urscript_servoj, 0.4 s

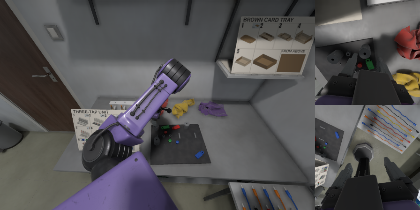R joints 168 33 40 112 -3 -99 76, 392 -162 492, 0 0 -100, 0 -100 0, 94. L joints 116 7 -34 103 71 -37 54, 397 477 97, 0 0 -100, 83 56 0, 59. Torso joints 824. Base. Head 53 45. Camera 99 64 782, 42 56 -71, 80 -60 0
servoj([2.9301, 0.5792, 0.7009, 1.9559, -0.0550, -1.7217, 1.3184]) # right
rq_move(0) # right
servoj([2.0239, 0.1158, -0.5962, 1.7974, 1.2331, -0.6396, 0.9445]) # left
rq_move(96) # left
set_torso([0.824])
set_base([0.000, 0.000, 0.0000])
set_head([0.9277, 0.7907])

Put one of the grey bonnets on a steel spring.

servoj([2.9307, 0.5813, 0.7000, 1.9568, -0.0558, -1.7216, 1.3178]) # right
servoj([1.9957, 0.1290, -0.5648, 1.7960, 1.2536, -0.5976, 0.9351]) # left
